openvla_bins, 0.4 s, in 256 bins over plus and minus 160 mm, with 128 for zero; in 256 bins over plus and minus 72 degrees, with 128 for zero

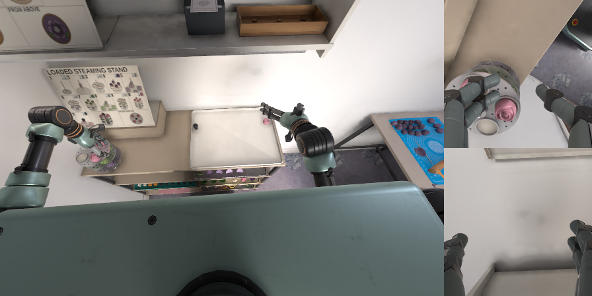R 237 -163 589, -7 -63 77, -100 7 -3, 126, tips 0 -75 146, 12 74 147, -12 74 147. L -537 5 676, -1 43 90, 54 76 -36, 45, tips 0 32 145, 12 -31 146, -12 -31 147. Base. Camera 1658, 0 -44 -90

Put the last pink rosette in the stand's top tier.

128 128 129 128 128 128 255 128 128 128 128 128 128 128 128 128 136 133 126 128 128 128 91 128 128 128 128 128 128 128 128 128 128 128 128
